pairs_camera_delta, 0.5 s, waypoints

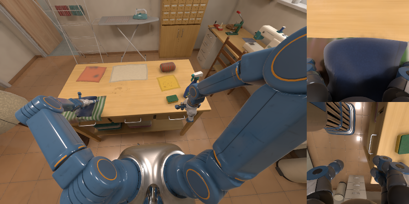R 204 69 630, 0 56 83, -8 -83 55, 56, tips 0 -40 116, 15 39 118, -15 39 118. L -584 4 890, -20 -8 98, 97 -17 19, 115, tips 0 92 100, 15 -88 105, -15 -90 104. Camera 1613, 0 -56 -83

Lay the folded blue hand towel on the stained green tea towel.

R: position x=-1 y=-1 z=+1 rotation rx=-0.1 ry=+0.0 rz=+0.0 grip=-1 thumb thumb_x=+0 thumb_y=+1 thumb_z=+0 index index_x=+0 index_y=+0 index_z=+0 middle middle_x=+0 middle_y=+0 middle_z=+0 | L: position x=-6 y=-12 z=+11 rotation rx=+0.4 ry=-1.4 rz=-0.2 thumb thumb_x=+0 thumb_y=-1 thumb_z=+1 index index_x=+0 index_y=-2 index_z=-2 middle middle_x=+0 middle_y=-5 middle_z=-9
